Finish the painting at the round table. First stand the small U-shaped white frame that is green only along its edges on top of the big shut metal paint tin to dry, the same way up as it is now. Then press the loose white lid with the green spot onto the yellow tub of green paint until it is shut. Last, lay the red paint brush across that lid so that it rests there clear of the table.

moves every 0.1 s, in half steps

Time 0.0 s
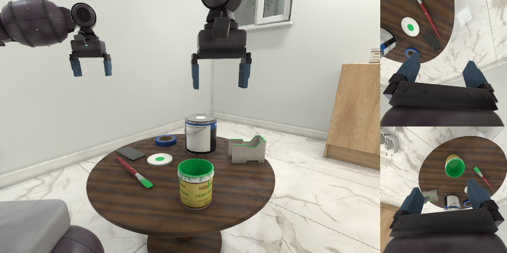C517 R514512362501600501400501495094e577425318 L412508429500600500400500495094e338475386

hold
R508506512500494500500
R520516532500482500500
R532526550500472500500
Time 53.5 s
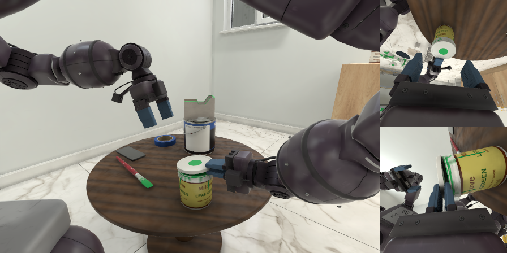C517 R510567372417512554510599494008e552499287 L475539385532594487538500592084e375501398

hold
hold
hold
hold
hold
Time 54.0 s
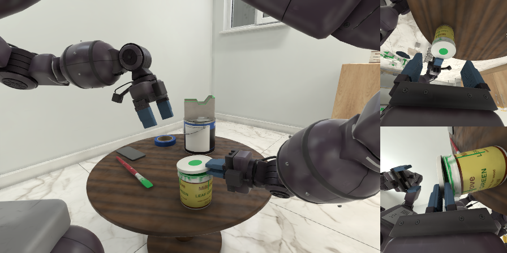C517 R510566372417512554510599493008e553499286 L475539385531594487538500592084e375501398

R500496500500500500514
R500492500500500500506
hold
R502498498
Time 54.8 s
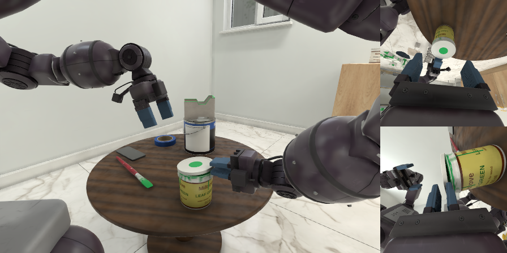C517 R513565370417512554510599493014e553497285 L475539385531594487538500592084e375501398

R522500484
R528500480
R548500470
R566500456
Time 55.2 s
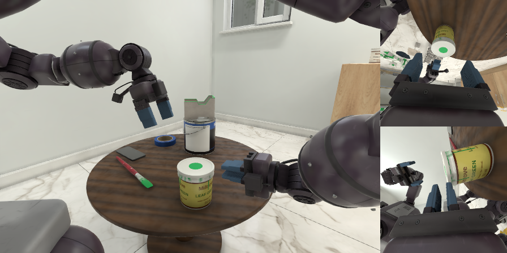C517 R522565364417513554511599493014e554495284 L475539385532594487538500592084e375501398

R578500448
R578500448
R560500460
R540500474
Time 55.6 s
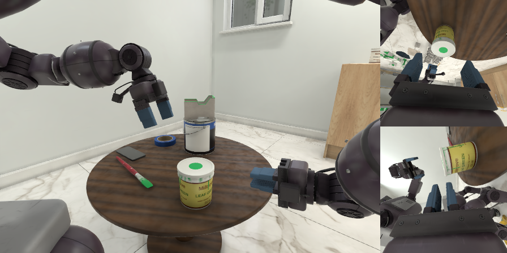C517 R536565355417512554510599493014e556491281 L475539385531594487538500592084e375501398

R518500488
hold
R500500500
hold
R498500502498502500506 L496498500
R488494514488508494500 L480488500
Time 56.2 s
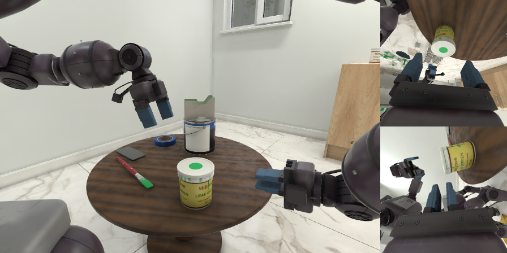C517 R537565354417513554510599493014e556490281 L474539385531594487538500592084e374501398

R476490528478514488511 L460476500
R470484534472516486500 L436466498
R470486534470518484506 L418466495
R470486534470520484500 L406472495
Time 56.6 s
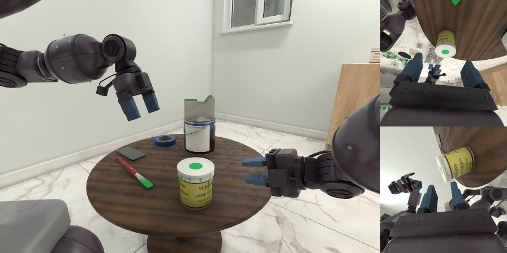C517 R532563361426531559518595473032e559481279 L462533385532594487538500592084e363500400

R470486534470520484505 L398480493
R472484534468520484500 L396488493
R472484536468518484506 L396490493
R472486534470518484500 L396492493
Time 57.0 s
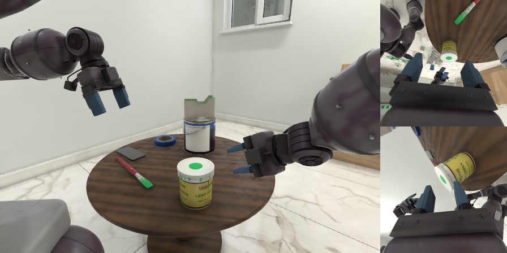C517 R525559368439552560523584450043e566470285 L441529383532594487538500592084e341498398

R472486534470518484506 L396490493
R472484532470520484500 L396490493e392468473
R472484532470520484505 L398490495e392460469
R472488528470520484500 L402492493
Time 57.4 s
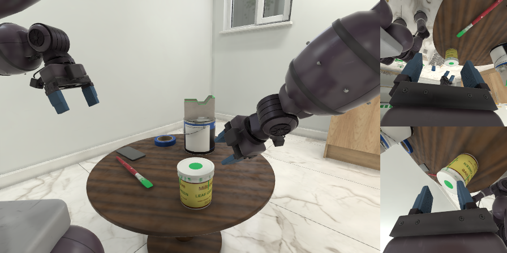C517 R518556375454571554523568430054e574459303 L419527382532594487538500592084e319492393

R474492522468518484500 L412492493
R474496516468518484500 L436494496
R476500512470518484500e501482596 L458498498
R476504508470520484500 L480500500
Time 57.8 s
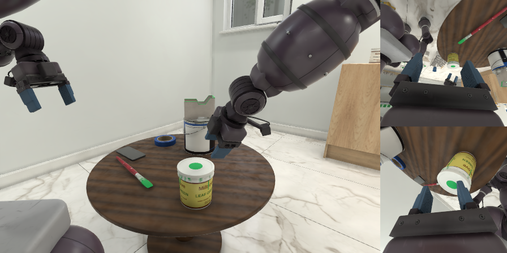C517 R513555379470586542518548414054e576453327 L404526380531594487538500592084e304485385

R476506504470520486505
R474508500470518486500
R474510496468518486500
R472510494468518484500
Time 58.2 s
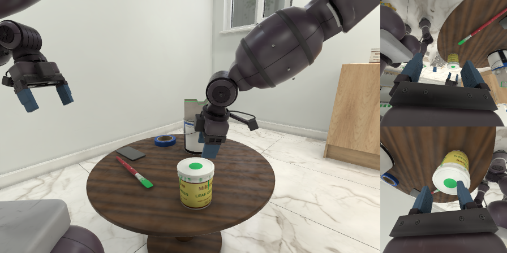C517 R507557378485596525509526404058e575459337 L404525380531594487538500592084e303485385

R472514494468518484500 L500500500
R472524494470518486497
R476534494472516486500
R482538496482512490500
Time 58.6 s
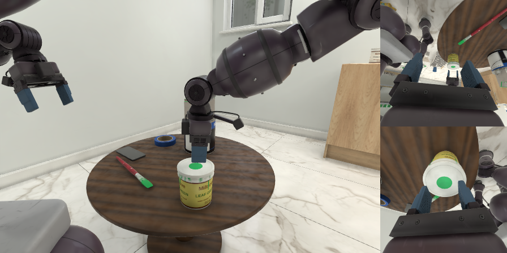C517 R502562377498600504498504400059e571474340 L404525380531594487538500592084e303485385

R490534498490506496500
R498520498
hold
hold
R500500500
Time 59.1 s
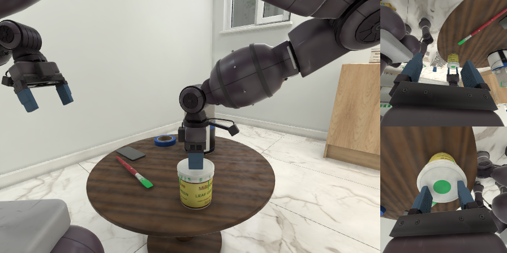C517 R501566377500600500495500400056e569480341 L404525380531594487538500592084e303485385

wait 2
R498502502
R496506504
R496510504
R498510502
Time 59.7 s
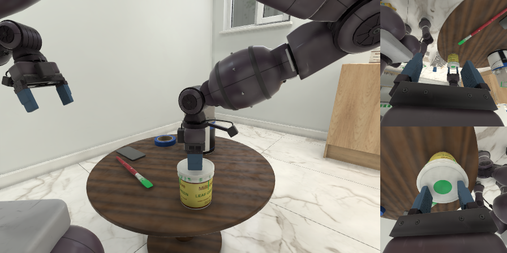C517 R500568377500600500495500400056e568482341 L404525380531594487538500592084e303485385

R500510500
R500512500
R500512500
R500516500
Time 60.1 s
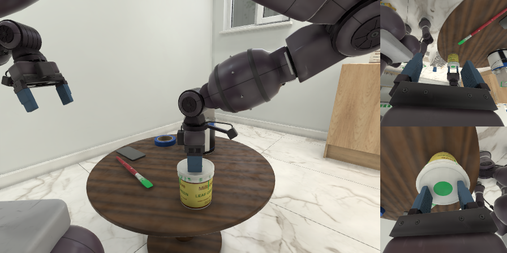C517 R500569377500600500495500400056e568483340 L404525380531594487538500592084e303485385

R500520500
R500524498
R500500500
hold
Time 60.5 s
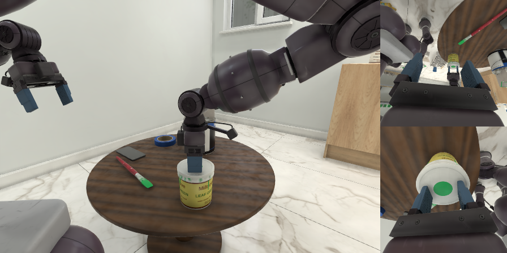C517 R500569377500600500495500400056e568483340 L404526380531594487538500592084e303485385

R500502502500500500500
hold
hold
hold
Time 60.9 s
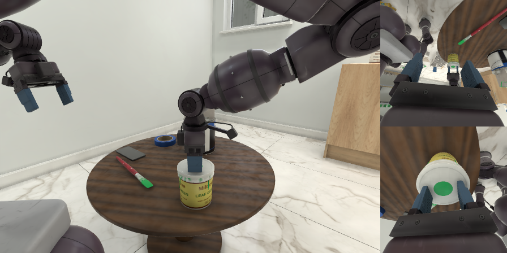C517 R500569377500600500495500400055e568483340 L404525380531594487538500592084e303485385

R500476498
R496454502500502500503
R476452516500510500503
R452468532498518500496
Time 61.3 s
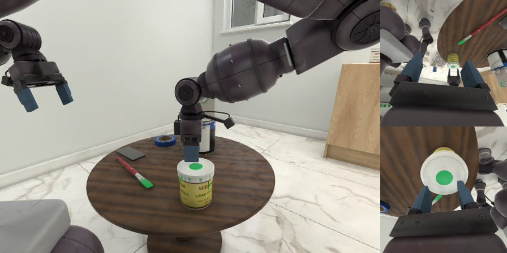C517 R498562379500600501492501400056e568480342 L404525380531594487538500592084e303485385

R428492546498526500500
R414512555500534500493
R408522557500536500500
R408524559500536500489
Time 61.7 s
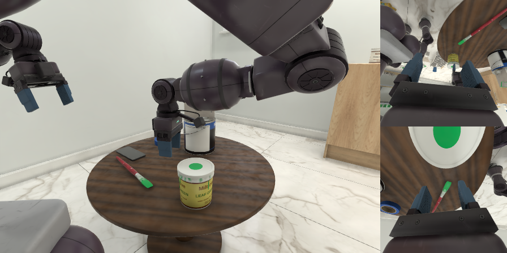C517 R479563391500600500466500406052e556500349 L404525380531594487538500592084e303485385

R408526559500536500500
R408528557500536500500
R410530557502536500500
R410530557502536500500
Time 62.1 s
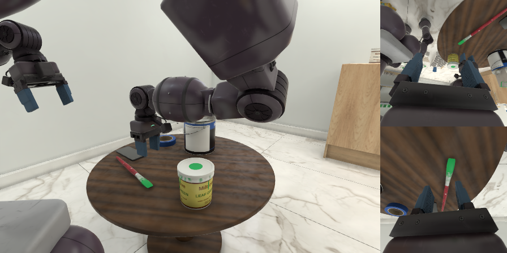C517 R460570403500600500442500418048e537517357 L404525380531594487538500592084e303485385

R412534557500536500500
R416538555500534500500
R432550542502526500500
R454558530502518500500
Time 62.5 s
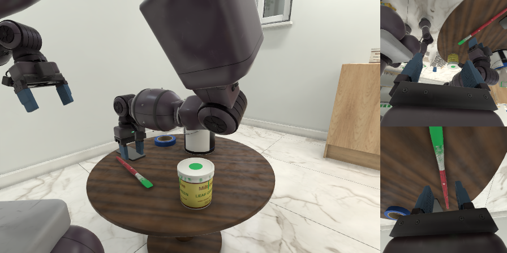C517 R444579413500600500426500433048e516526364 L404525380531594487538500592084e303485385

R478554514
R492538506
R500522500
hold
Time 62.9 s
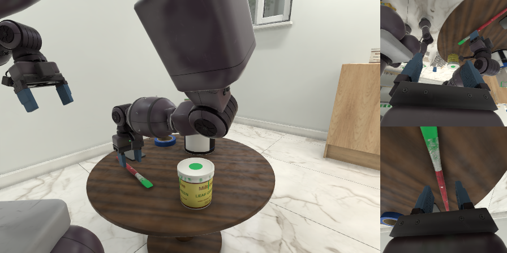C517 R442586415500600500424500435048e511528364 L404525380531594487538500592084e303485385

R502502498500502500500
hold
R500500500
R500502502500500500494
R502514508
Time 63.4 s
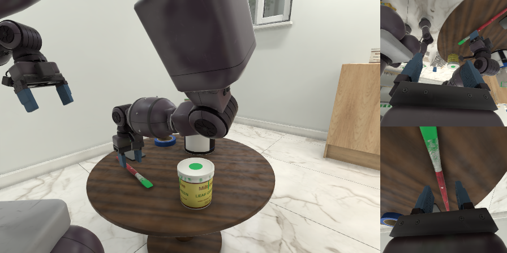C517 R442586415500600500424500435048e511528364 L404525380531594487538500592084e303485385

R502530512500502500500
R502540510500502500504
R502542504
R500534502
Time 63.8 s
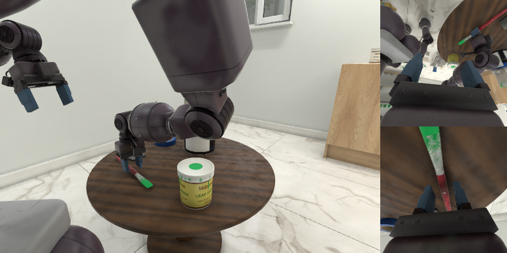C517 R442593417500600500423500436042e508529364 L404525380531594487538500592084e303485385

R500526500
R500514500
hold
hold
R500500500502500500460
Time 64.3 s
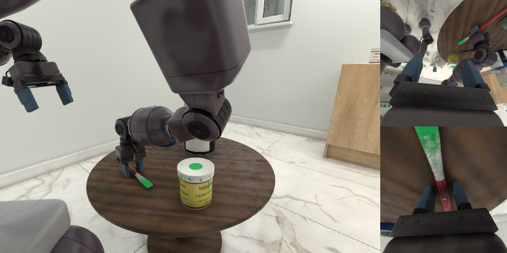C517 R442597417500600500423500436042e507529363 L404525380531594487538500592084e303485385

R500500500500500500460
R500500500500500500460
R500500500500502500466
hold
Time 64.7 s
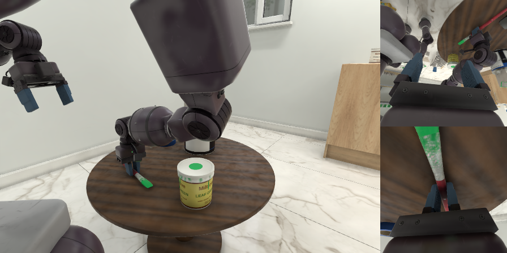C517 R442597417500600500423500436017e507529363 L404525380531594487538500592084e303485385

R500500500500500500500
hold
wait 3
R500474500e512492508
R500444500
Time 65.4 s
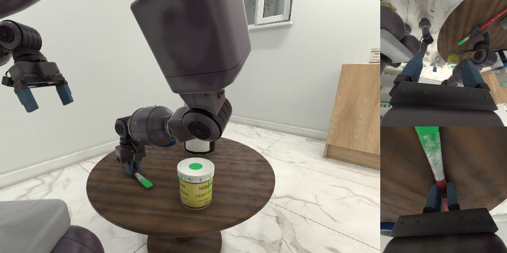C517 R442595416500600500423500436016e508529364 L404526380531594487538500592084e303485385

R500414502
R500400498
R504390498
R512390494
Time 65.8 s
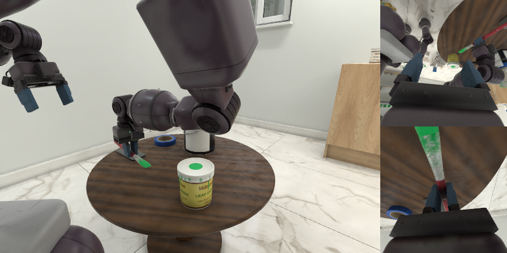C517 R443578416500600501423500436016e513526366 L404525380531594487538500592084e303485385

R534404478
R560426460
R580458445498500500500
R590482437 L500500500
